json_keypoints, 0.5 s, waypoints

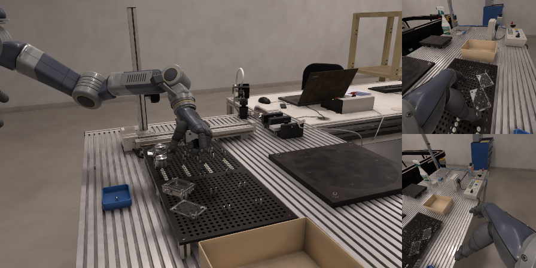R 553 -74 311, 32 55 -77, 76 -64 -14, 96, tips 15 -12 123, 21 106 124, 4 106 125, -13 107 122, -28 104 102. L 677 270 107, -7 -51 -86, -99 12 1, 53, tips 15 0 125, 16 -93 125, 6 -44 74, -10 -41 66, -22 -39 60. Camera 1071 -368 430, -45 83 -32, 88 47 -3
{"right": {"points": [514.8, -139.8, 403.0, 509.5, -36.8, 318.6, 597.3, -110.8, 302.4], "thumb": [14.9, -12.0, 123.1], "index": [21.1, 105.6, 124.2], "middle": [3.9, 106.3, 125.3], "ring": [-12.6, 106.7, 121.6], "little": [-28.1, 104.3, 102.2]}, "left": {"points": [685.4, 331.1, 209.7, 641.4, 274.5, 106.9, 713.4, 265.7, 106.5], "thumb": [15.3, -0.5, 124.7], "index": [15.5, -92.5, 125.4], "middle": [6.1, -43.5, 74.0], "ring": [-10.0, -40.6, 66.0], "little": [-21.6, -38.7, 59.6]}}

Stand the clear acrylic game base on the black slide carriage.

{"right": {"points": [513.9, -139.7, 403.3, 508.7, -36.6, 319.0, 596.5, -110.6, 302.8]}, "left": {"points": [692.4, 328.3, 208.8, 647.8, 273.7, 105.0, 720.1, 263.3, 105.1], "thumb": [15.2, 0.2, 124.5], "index": [15.6, -92.7, 125.4], "middle": [5.8, -43.0, 74.3], "ring": [-10.0, -40.7, 65.5], "little": [-21.4, -38.6, 59.5]}}
